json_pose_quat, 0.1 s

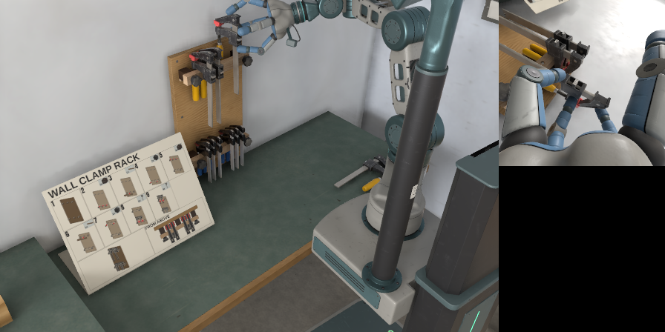R 620 105 534, 46 85 -25, 41 4 91, 83, tips 0 -51 157, 123 0 139, 0 51 157, -26 0 163. Base. Camera -533 855 1119, 65 -45 -61, -57 -82 0
{"arm": {"position": [0.620, 0.105, 0.534], "rotation": [0.046, 0.324, 0.721, 0.610], "gripper": 0.083, "thumb": [0.000, -0.051, 0.157], "index": [0.123, 0.000, 0.139], "middle": [0.000, 0.051, 0.157], "ring": [-0.026, 0.000, 0.163]}, "base": [0.000, 0.000, 0.000]}

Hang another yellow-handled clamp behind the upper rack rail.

{"arm": {"position": [0.619, 0.104, 0.529], "rotation": [0.047, 0.323, 0.721, 0.611], "gripper": 0.068, "thumb": [0.000, -0.029, 0.152], "middle": [0.000, 0.015, 0.146], "ring": [-0.018, 0.000, 0.160]}}
